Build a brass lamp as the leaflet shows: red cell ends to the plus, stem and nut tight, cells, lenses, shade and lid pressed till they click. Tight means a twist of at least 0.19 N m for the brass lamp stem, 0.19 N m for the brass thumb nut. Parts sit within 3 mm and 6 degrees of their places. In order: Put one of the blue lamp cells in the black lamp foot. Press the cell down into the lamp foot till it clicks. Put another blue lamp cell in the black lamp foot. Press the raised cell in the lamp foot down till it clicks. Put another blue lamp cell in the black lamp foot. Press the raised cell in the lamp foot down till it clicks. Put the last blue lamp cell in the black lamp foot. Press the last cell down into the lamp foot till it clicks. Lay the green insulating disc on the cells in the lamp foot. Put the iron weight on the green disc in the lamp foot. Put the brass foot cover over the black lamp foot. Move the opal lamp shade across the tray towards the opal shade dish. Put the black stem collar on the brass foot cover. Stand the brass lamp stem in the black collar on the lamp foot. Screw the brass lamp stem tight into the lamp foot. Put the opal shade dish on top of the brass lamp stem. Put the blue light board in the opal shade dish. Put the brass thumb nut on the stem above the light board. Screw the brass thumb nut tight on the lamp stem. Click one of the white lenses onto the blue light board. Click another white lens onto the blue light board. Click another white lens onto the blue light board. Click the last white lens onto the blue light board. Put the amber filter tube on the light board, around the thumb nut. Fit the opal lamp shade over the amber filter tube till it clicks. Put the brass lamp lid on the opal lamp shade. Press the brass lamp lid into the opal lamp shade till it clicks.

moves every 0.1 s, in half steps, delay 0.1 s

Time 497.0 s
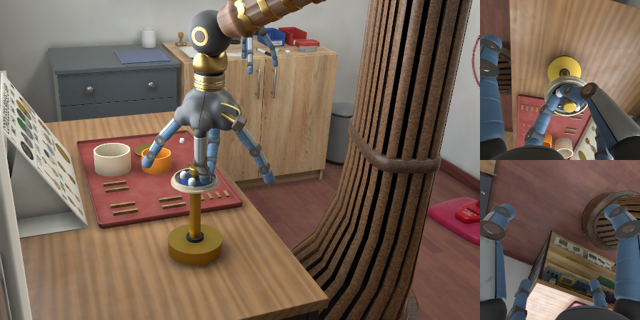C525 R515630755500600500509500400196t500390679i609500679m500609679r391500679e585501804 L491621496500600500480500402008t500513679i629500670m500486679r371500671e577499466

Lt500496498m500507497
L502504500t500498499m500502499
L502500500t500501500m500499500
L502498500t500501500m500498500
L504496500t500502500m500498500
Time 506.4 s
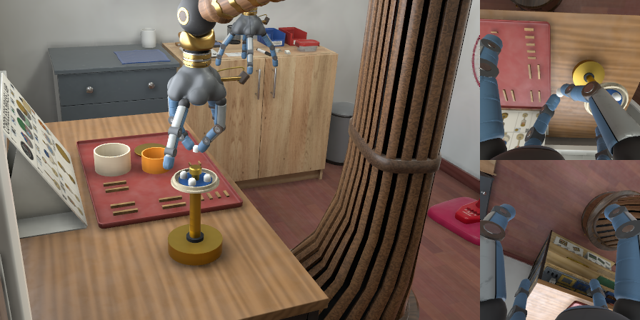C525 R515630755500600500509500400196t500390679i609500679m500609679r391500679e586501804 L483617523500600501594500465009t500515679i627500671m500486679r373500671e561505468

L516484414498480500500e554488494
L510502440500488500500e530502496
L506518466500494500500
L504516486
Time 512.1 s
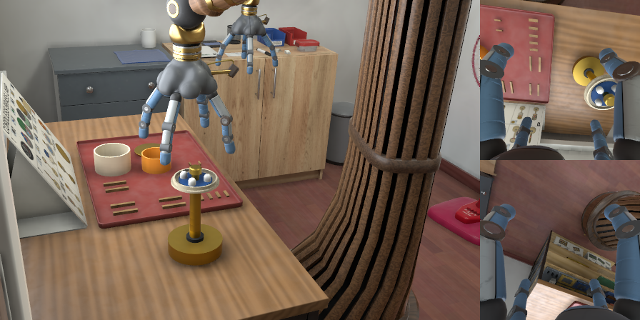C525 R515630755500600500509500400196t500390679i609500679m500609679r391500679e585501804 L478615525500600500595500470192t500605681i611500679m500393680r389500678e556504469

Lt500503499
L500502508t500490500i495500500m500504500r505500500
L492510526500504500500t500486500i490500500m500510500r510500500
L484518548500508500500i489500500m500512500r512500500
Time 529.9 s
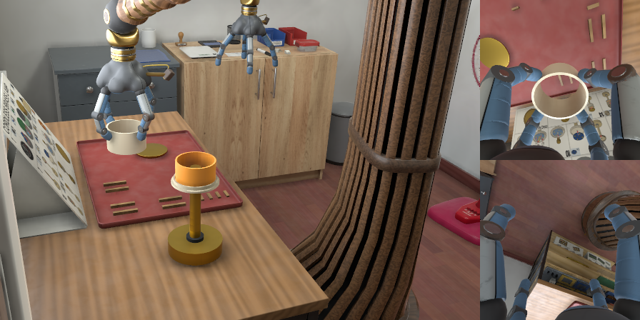C525 R515630755500600500509500400196t500390679i609500679m500609679r391500679e586501804 L437628568499600500577501436094t500557678i557500678m500443678r443500678e504517498

L554454418e570462444
L556456418e574462448
L556454420e576464452
L554454420e578466456
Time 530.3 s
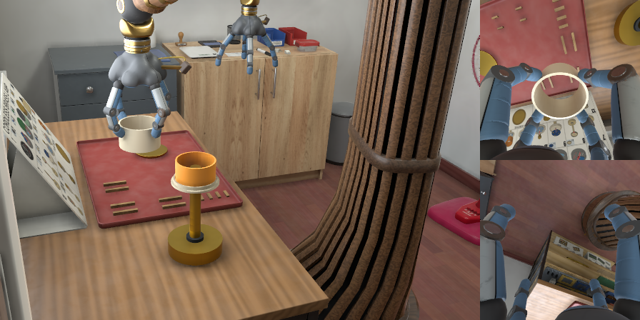C525 R515630755500600500509500400196t500390679i609500679m500609679r391500679e586501804 L449618551499600500577501436094t500557678i556500678m500443678r443500678e520508485

L554456418e580464462
L554456418e580464468
L554456420e584468470
L554456422e584472474
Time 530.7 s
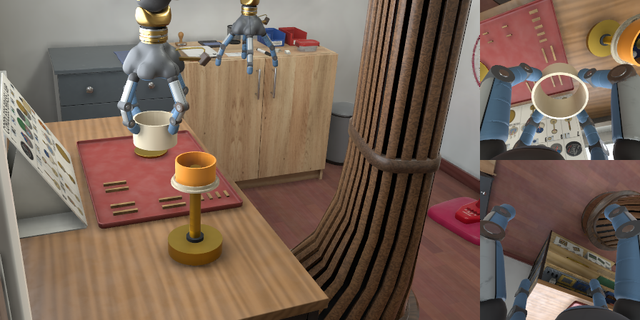C525 R515630755500600500509500400196t500390679i609500679m500609679r391500679e586501804 L460608533499600500577500436094t500557678i556500678m500443678r443500678e540500476

L554456420e586470478
L554456420e586470484
L556458420e586474488
L556472418e586486488
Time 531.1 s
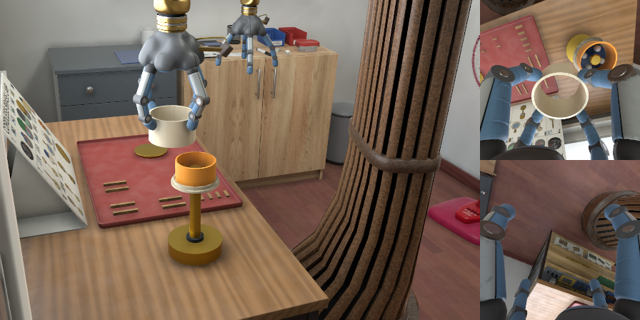C525 R515630755500600500509500400196t500390679i609500679m500609679r391500679e586501804 L472598516499600500577501436094t500557678i556500678m500443678r443500678e560493471

L554494420e574498490
L540534440r513501497e542518490
L524566464e514536488
L512568484e496538490
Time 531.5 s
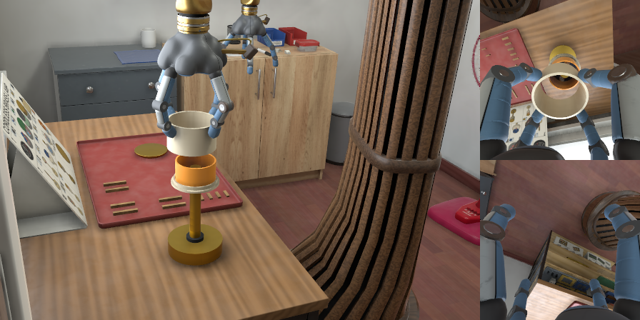C525 R515630755500600500509500400196t500390679i609500679m500609679r391500679e585501804 L483598500499600500577501436094t500557678i556500678m500443678r443500678e577493468

L504550496e488526494
L502524502
hold
L504498502500500500500
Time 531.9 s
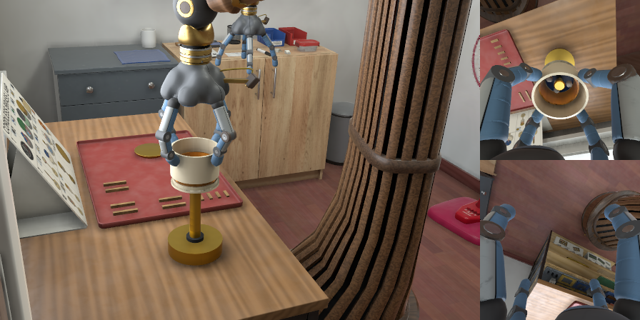C525 R515630754500600500509500400196t500390679i609500679m500609679r391500679e585501804 L484609497500600500577500436094t500557678i556500678m500444678r443500678e576499467

hold
hold
L502502500
L504504502
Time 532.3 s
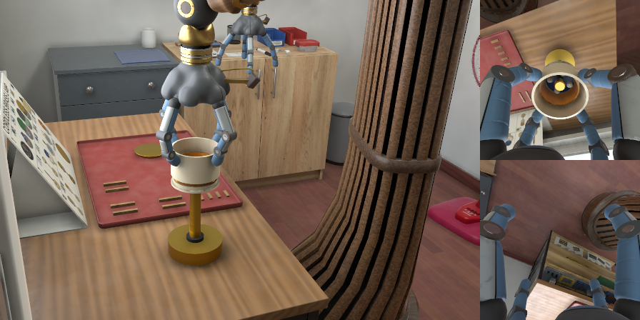C525 R515630755500600500509500400196t500390679i609500679m500609679r391500679e585501804 L485609498500600500577500436094t500557678i556500678m500444678r443500678e576499467

L504504504
L502504502
L502506502
L502506500
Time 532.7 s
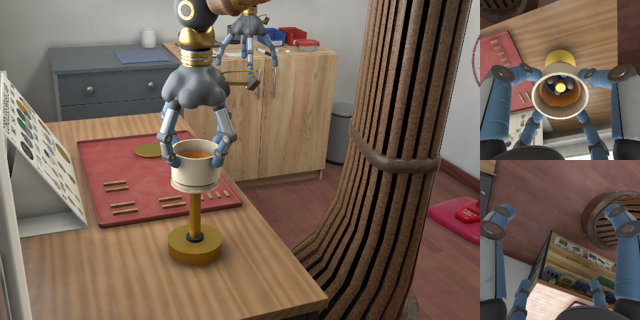C525 R515630755500600500509500400196t500390679i609500679m500609679r391500679e585501804 L485611498500600500577500436094t500557678i556500678m500444678r443500678e576500466

L502506500
L502506500
L502506502
L502508502
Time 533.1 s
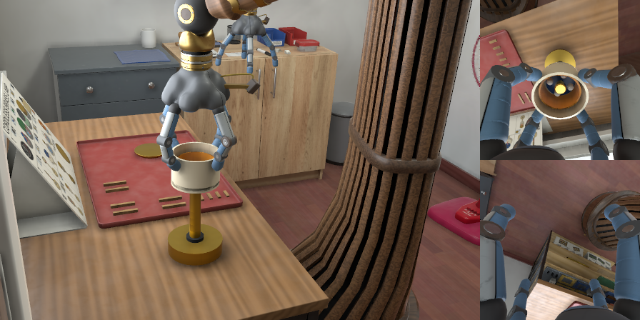C525 R515630755500600500509500400196t500390679i609500679m500609679r391500679e585501804 L485612498500600500577500436093t500557678i557501678m500444678r444500678e576501466

L502510500
L502512500i487500497m499511498r511501498
L502512500
L504508500
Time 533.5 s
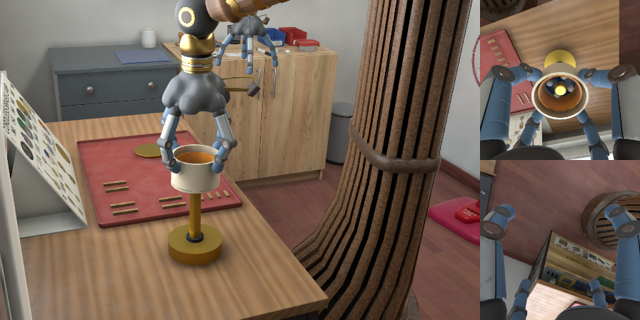C525 R515630755500600500509500400196t500390679i609500679m500609679r391500679e585501804 L485614498500600500577500436093t500557678i556501678m500444678r443500678e575502466

hold
hold
L502508500500500500500
hold
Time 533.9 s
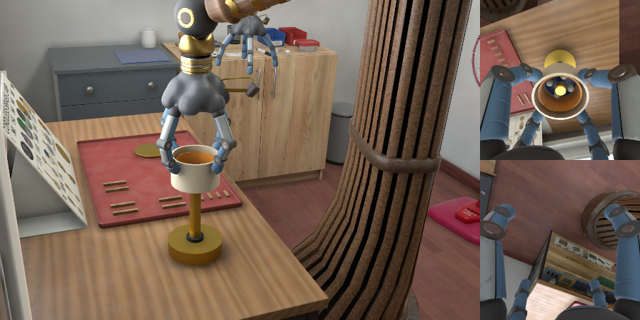C525 R515630755500600500509500400196t500390679i609500679m500609679r391500679e585501804 L485614498500600500577500436093t500557678i556501678m499444678r443501678e575502466

Lt500494499i491501499m500508499r510500499
L504504500t500498500i497500500m500503500r503500500
L504500500t500501500i501500500m500499500r499500500
Lt500501500i501500500m500499500r499500500
Lt500502500i502500500m500498500r499500500
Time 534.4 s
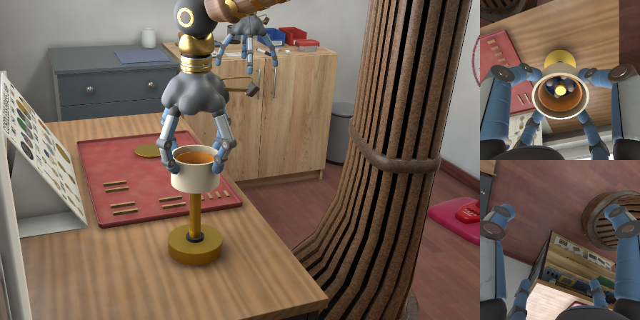C525 R515630755500600500509500400196t500390679i609500679m500609679r391500679e585501804 L485614498500600500577500436096t500558678i557501678m499442678r441501678e575502466

Lt500502500i502500500m500498500r498500500
Lt500506500i506500500m500494500r494500500
Li507500500m500494500r493500500
Lt500504500r496500500
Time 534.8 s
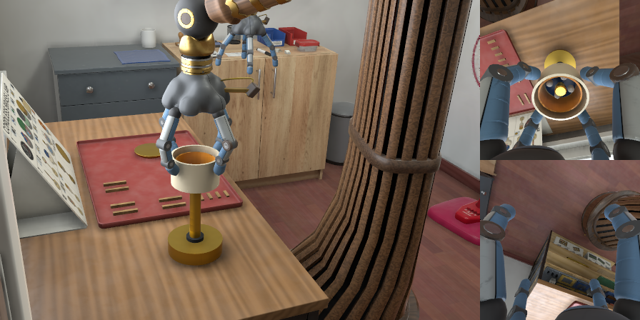C525 R515630755500600500509500400196t500390679i609500679m500609679r391500679e585501804 L485614498500600500577500436104t500563678i561501678m499438678r437501678e575502466

Li503499501m501497501
Lr499499501
hold
L502498502
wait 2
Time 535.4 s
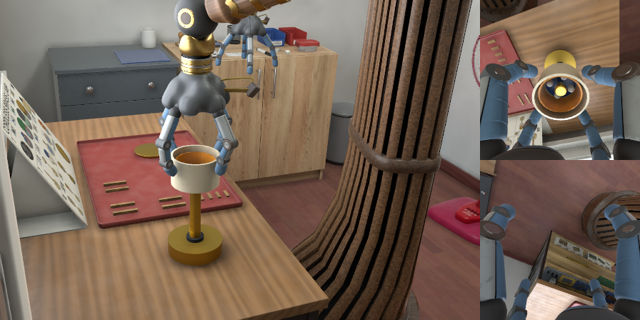C525 R515630755500600500509500400196t500390679i609500679m500609679r391500679e585501804 L485614498500600500577500436111t500565678i566500679m500434679r434500679e575502466

hold
L502476500i498500500m500502500r502500500
L502450504t500495500i492500499m500508499r508500499e504466508
L496432522t500498501i498500500m500502500r502500500e496456512
L488432542t500496500i494500499m500506499r506500499e484460512
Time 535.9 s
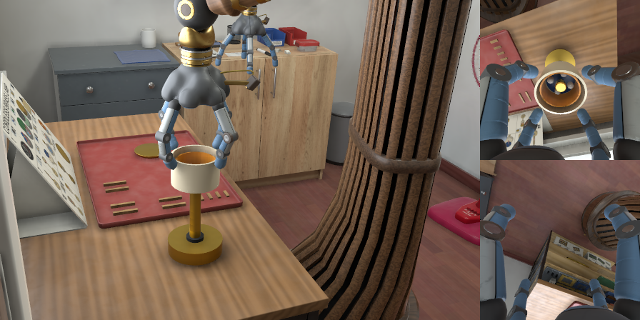C525 R515630754500600500509500400196t500390679i609500679m500609679r391500679e585501804 L485609498500600500577500436107t500564678i563500679m500437679r436500679e576499467

L478464568t500501500i502500500m500498500r499500500e454476512
L472500588
L470526594
L470536592e416524512
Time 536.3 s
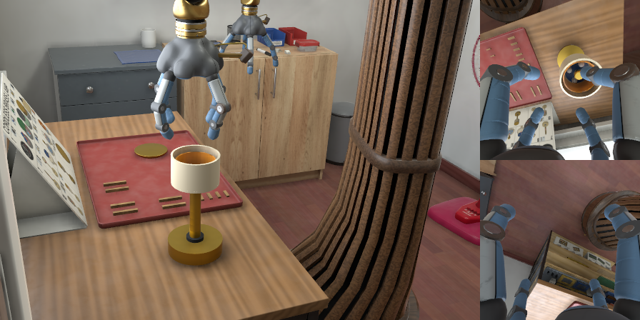C525 R515630755500600500509500400196t500390679i609500679m500609679r391500679e585501804 L480601512500600499577500436104t500562679i561500678m500438678r439500678e567493469

L472538590e414524516
L474538590e416528518
L474538590e412532524
L472538590e410536530
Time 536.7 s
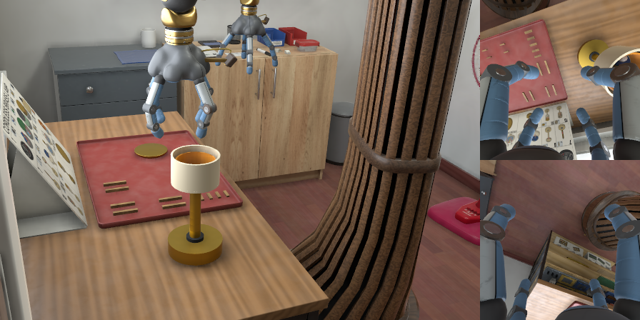C525 R515630755500600500509500400196t500390679i609500679m500609679r391500679e585501804 L473609533501600500577499436106t500563679i562500679m500437678r438500679e548499473

L472538590e412536534
L472538590e414534540
L472538590e416538544
L472538590e418540548
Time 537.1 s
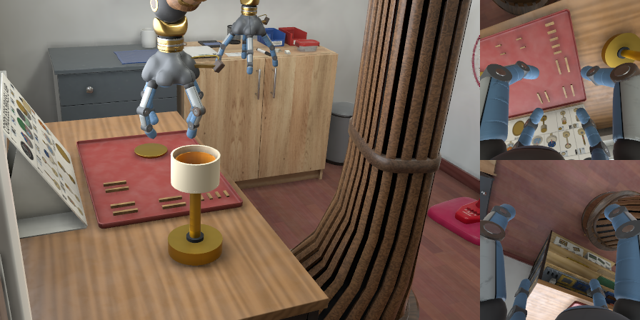C525 R515630755500600500509500400196t500390679i609500679m500609679r391500679e585501804 L466618553501600499577499436106t500563679i562500679m500437678r438500679e528506480

L474536590e420540554
L474538590e422540560
L472538590502502502500e428542562
L472538588e432542566
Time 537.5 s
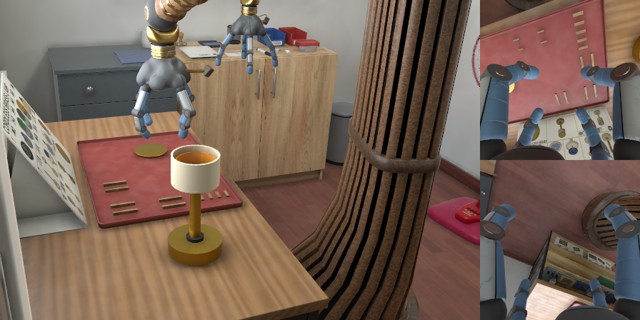C525 R515630755500600500509500400196t500390679i609500679m500609679r391500679e585501804 L459627573501600499577499436106t500563679i562500679m500437678r438500679e510515492

L472538588e436540568
L472538588
L474538588
L474538588e448544580
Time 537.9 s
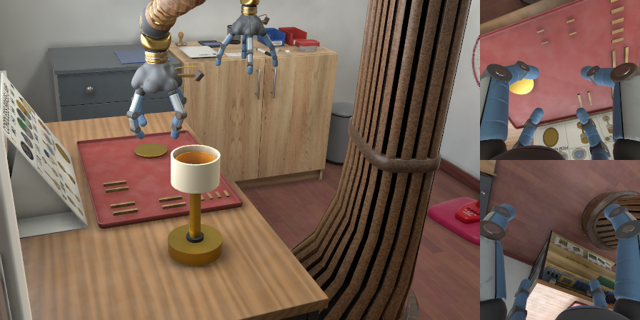C525 R515630755500600500509500400196t500390679i609500679m500609679r391500679e585501804 L452636593501600500576499435106t500563679i562500679m500437678r438500679e495524508

L472538588e452536582
L472540586e458538582
L476542580
L478544570
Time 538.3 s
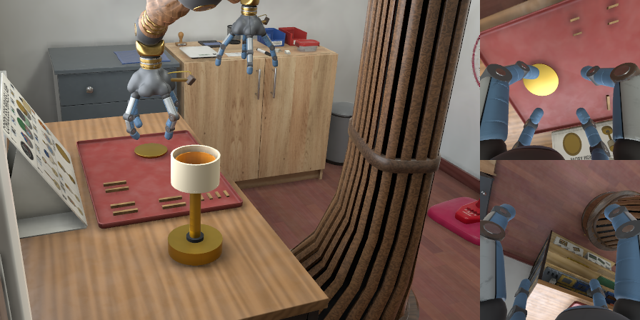C525 R515630755500600500509500400196t500390679i609500679m500609679r391500679e586501804 L445645613501600500576499435106t500563679i562500679m500437678r438500679e484533526

L486544546
L496540520
L500522504e498512512
hold
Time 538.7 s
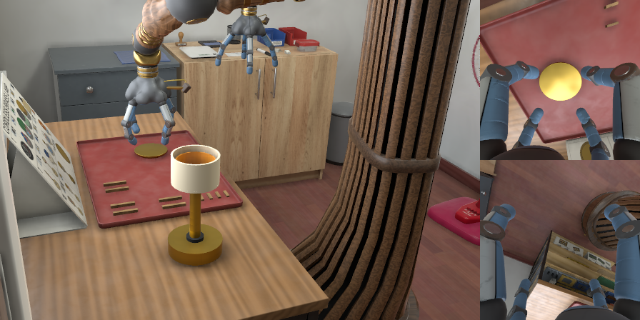C525 R515630755500600500509500400196t500390679i609500679m500609679r391500679e586501804 L442655625501600500576499435106t500563679i562500679m500437678r438500679e480542537

hold
hold
L504520496
L504540496
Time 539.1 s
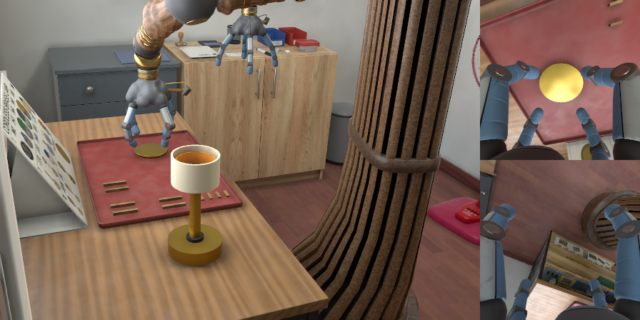C525 R515630755500600500509500400196t500390679i609500679m500609679r391500679e586501804 L442656625500600500576500435106t500563679i562500679m500437678r438500679e480541538

L504544496
L502536496
L504520498
hold
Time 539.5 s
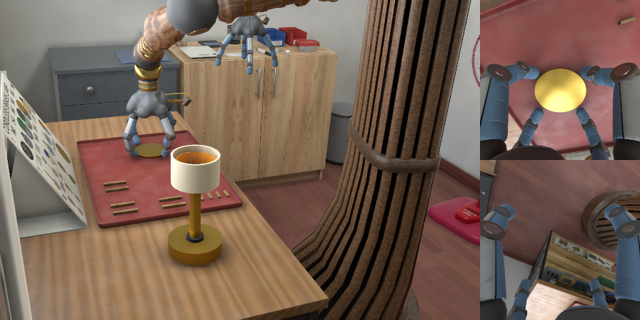C525 R515630755500600500509500400196t500390679i609500679m500609679r391500679e586501804 L442665624500600500576500435106t500563679i562500679m500437678r438500679e481548539

Lt500495500i495500500m500505500r505500500
L502504498t500489500i490500500m500511500r511500500
Lt500498500i496500500m500503500r504500500
Lt500497499i493500499m500506499r507500499
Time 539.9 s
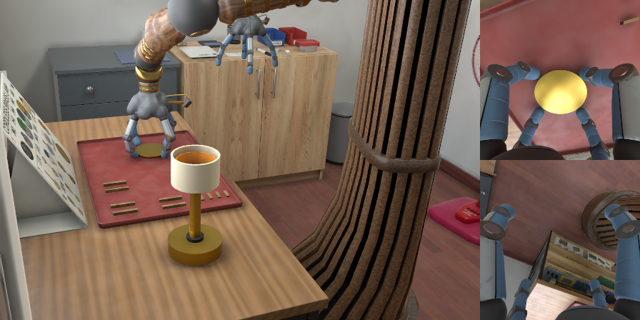C525 R515630755500600500509500400196t500390679i609500679m500609679r391500679e586501804 L442665624500600500576500435097t500558679i560500678m500441679r440500678e481548539

Li496500499
Lr505500499
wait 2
L504500498e498496504
L504496498
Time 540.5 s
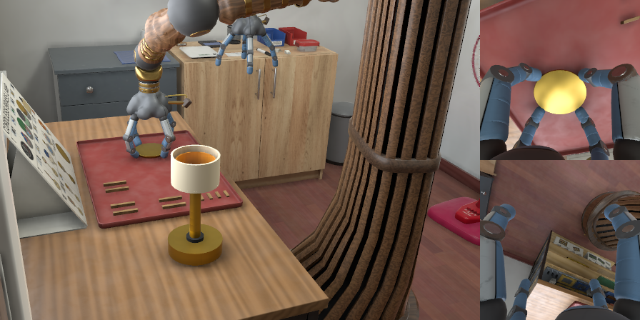C525 R515630755500600500509500400196t500390679i609500679m500609679r391500679e585501804 L442665624500600500576500435096t500557678i557500678m500442678r442500678e481548539

L502492498
L502490498
L502488498
L502486498
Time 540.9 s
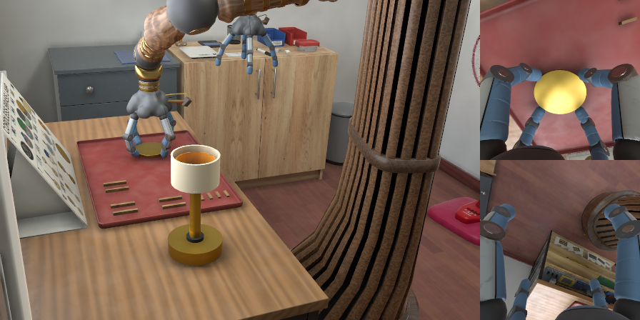C525 R515630755500600500509500400196t500390679i609500679m500609679r391500679e586501804 L442664624500600500576500435096t500557678i557500678m500442678r442500678e481547539

L500488494
L498490484
L496492472
L492494462e506492480
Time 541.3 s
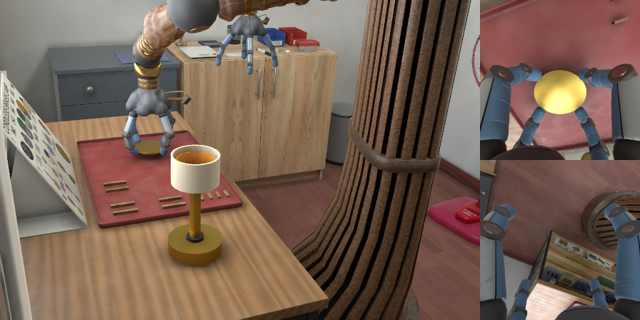C525 R515630755500600500509500400196t500390679i609500679m500609679r391500679e586501804 L442662622500600500576500435096t500557678i557500678m500442678r442500678e481546537

L490496452e508494476
L488496444m499505500e512494468
L488498438e516496462
L486498434m499505499e516498464
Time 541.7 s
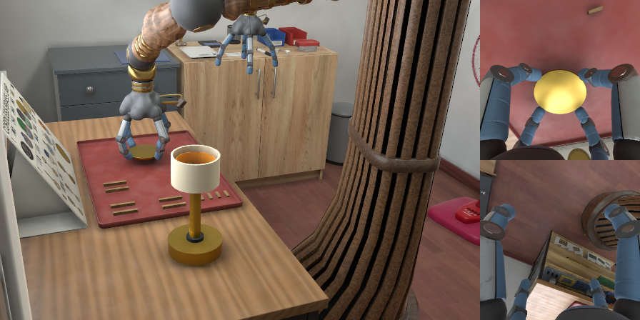C525 R515630755500600500509500400196t500390679i609500679m500609679r391500679e586501804 L439661611500600500576500435096t500557678i557500678m500442679r442500678e483544530

L486498434e518496462
L486498434i497501500e516492466
L486498434
L486498434
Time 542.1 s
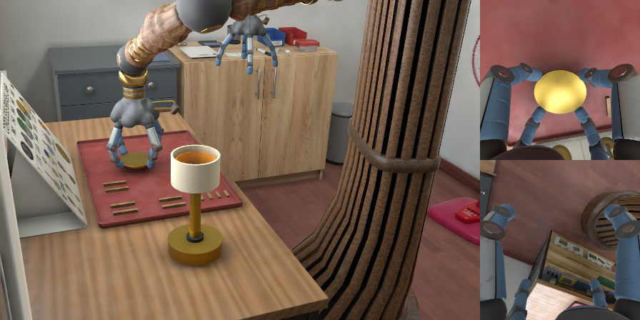C525 R515630755500600500509500400196t500390679i609500679m500609679r391500679e586501804 L435661597500600500576500435095t500558678i557500678m500443678r442500678e488542521

L486498436m500504499
L486498436e516496474
L486498434e516494474
L486498436t500496499i493499499m500506499r507500499e516498476
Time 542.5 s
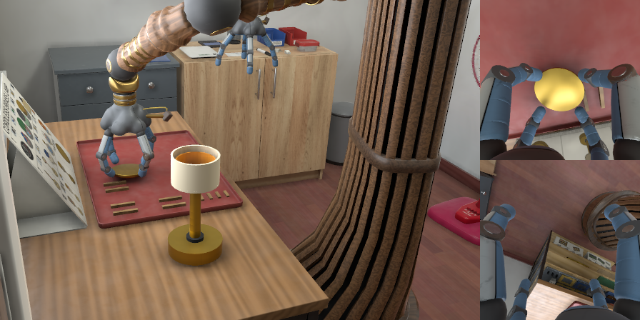C525 R515630755500600500509500400196t500390679i609500679m500609679r391500679e586501804 L432661583500600500576500435091t500556678i555501678m500445678r444500678e492541514

L488500440t500496500m500505500r505500500e516502478
L502498500t500501501i500499501m500499501r499500501e498504504
Lt500502501i501500501m500498501r498500501e490502514
L506498516t500498500i496500500m500504500r504500500
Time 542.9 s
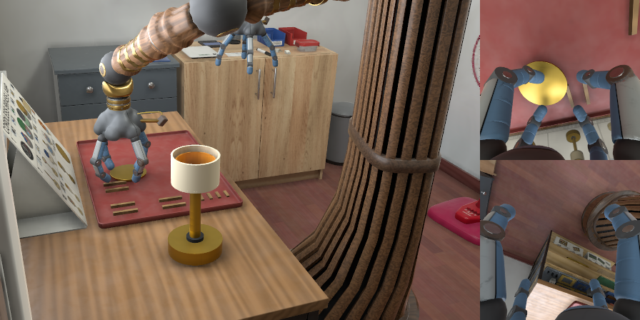C525 R515630755500600500509500400196t500390679i609500679m500609679r391500679e586501804 L431661577500600501576500435086t500554678i552500678m500448678r448500678e495541509

Lt500495499i493500499m500507499r507500499
hold
Lt500502501i505500501m500495501r496500501
Lt500509501i513500501m500488501r488500501
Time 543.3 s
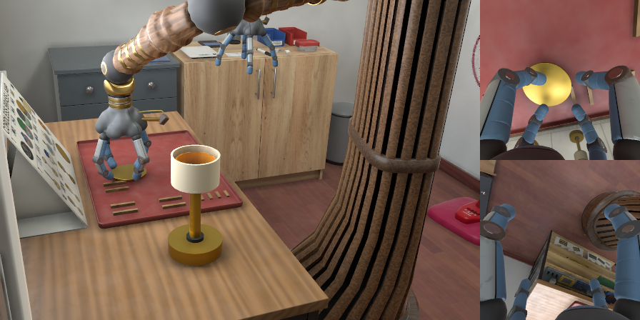C525 R515630755500600500509500400196t500390679i609500679m500609679r391500679e586501804 L431661578500600500576500435077t500550678i546500678m500453677r453500677e494541510

L502496500t500514501i518500501m500483501r483500501
Lt500512500i514500500m500487500r486500500
Lm500492500r492500500
L502492498
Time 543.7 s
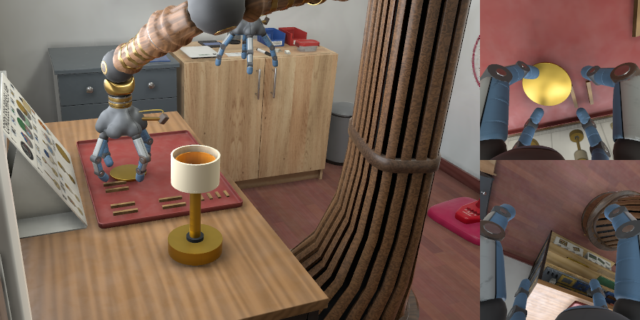C525 R515630755500600500509500400196t500390679i609500679m500609679r391500679e586501804 L431661578500600500576500435108t500565679i564500679m500437679r436500678e494540510

L502484496
L502480496
L502480498
L502484500
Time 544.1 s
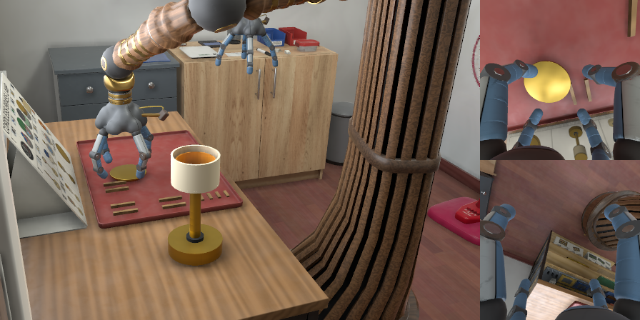C525 R515630755500600500509500400196t500390679i609500679m500609679r391500679e586501804 L431658578500600500576500435111t500566679i566500679m500435679r435500678e494539510

hold
hold
L502500498t500497500i497500500m500502500r502500500
Lt500496500i494500500m500506500r506500500
Lt500500501i499500500m500501500r500500501
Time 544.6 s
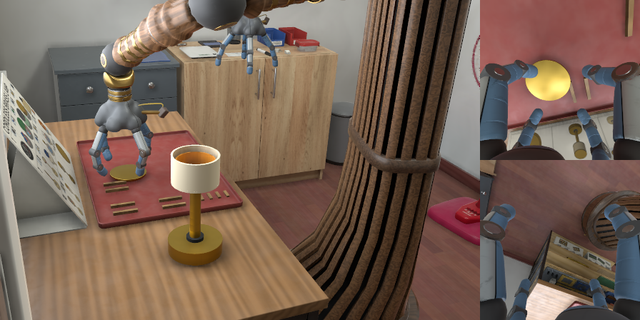C525 R515630755500600500509500400196t500390679i609500679m500609679r391500679e586501804 L431656578500600500576500435109t500564679i564500679m500436679r436500678e495538509

Lt500497500i496500500m500504500r504500500
Lt500499500i501500500m500499500r499500500
hold
Li501500500r499500500
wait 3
L506498512500504500500
L508498528500506500500
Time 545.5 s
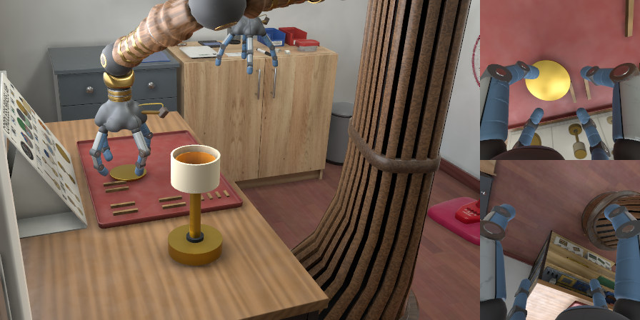C525 R515630755500600500509500400196t500390679i609500679m500609679r391500679e586501804 L431656578500600500576500435105t500562679i562500679m500438679r437500679e495538509

L508498532500506500500e484500524
L508498526500506500500
L506500514
L504500502
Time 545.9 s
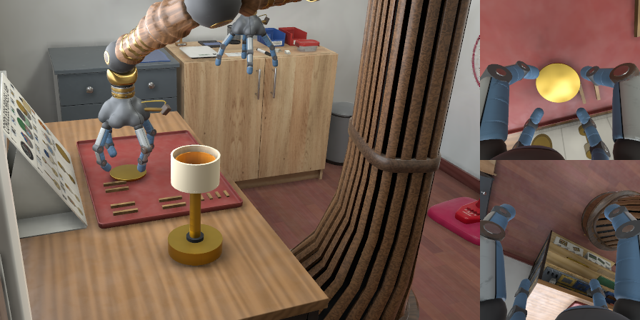C525 R515630755500600500509500400196t500390679i609500679m500609679r391500679e586501804 L432656584500600500573500432105t500562679i562500679m500437679r437500679e492538513

hold
hold
hold
hold
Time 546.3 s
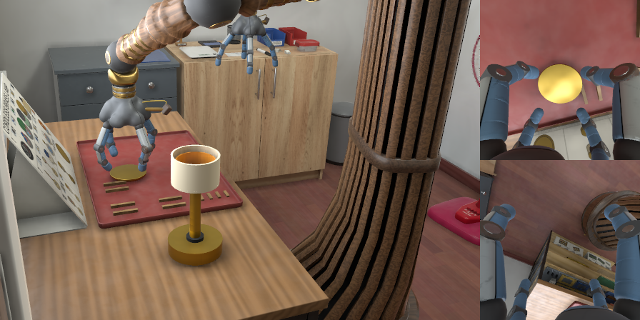C525 R515630755500600500509500400196t500390679i609500679m500609679r391500679e586501804 L432656584500600500573500431105t500562679i562500679m500437679r437500679e492538513

L502520498
L502540496
L502544498
L502536498500500502500e496522512
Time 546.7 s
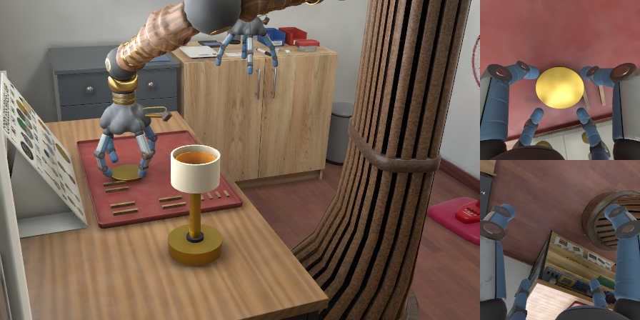C525 R515630755500600500509500400196t500390679i609500679m500609679r391500679e586501804 L432662584501600500573500431105t500562679i562500679m500437679r437500679e492541514

L502520498
hold
Lt500494500i495500500m500505500r505500500
Lt500490500i489500500m500511500r511500500
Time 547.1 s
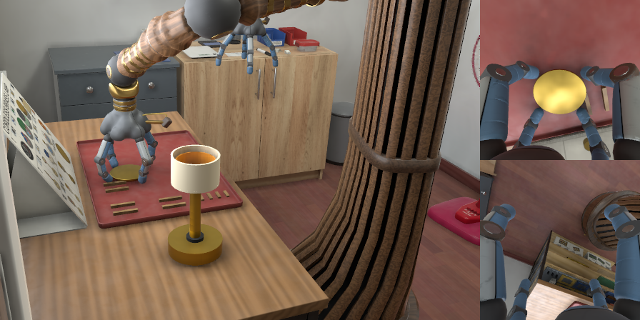C525 R515630755500600500509500400196t500390679i609500679m500609679r391500679e586501804 L432665584500600500573500431105t500562679i563500678m500438679r438500679e492544515

Lt500497500i496500500m500504500r505500500
Lt500496499i492500499m500507499r508500499
Lt500496499r505500499
hold
L504502498
L504498498
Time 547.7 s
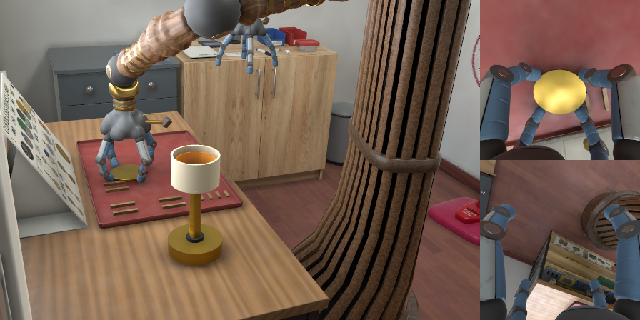C525 R515630755500600500509500400196t500390679i609500679m500609679r391500679e585501804 L432665584500600500573500431095t500557679i558500678m500443679r443500678e492544515

L502494498
L502490498
L502488500
L502488500
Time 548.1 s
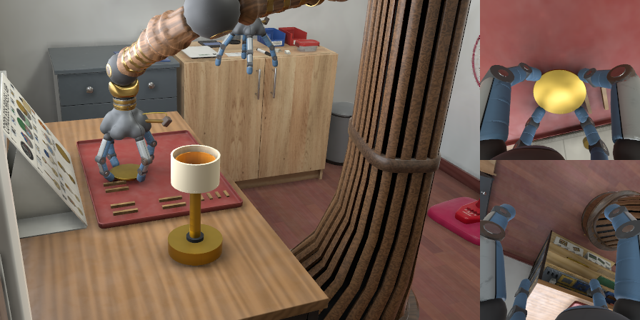C525 R515630755500600500509500400196t500390679i609500679m500609679r391500679e586501804 L432664584500600500573500431095t500557679i558500678m500443679r443500678e492543514

L502488494
L500488486
L496492476
L494494468
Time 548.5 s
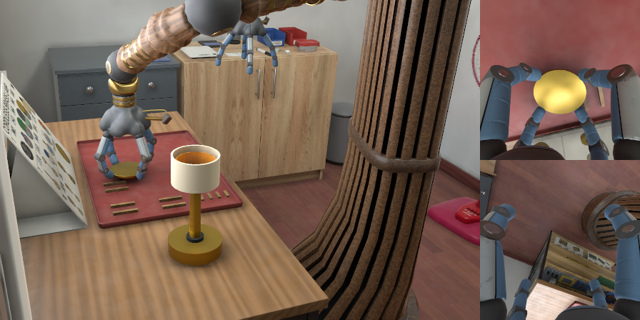C525 R515630755500600500509500400196t500390679i609500679m500609679r391500679e586501804 L432662583500600500573500431095t500557679i558500678m500443679r443500678e492542513

L492496460e508492486
L492496454
L492498454
L492498456
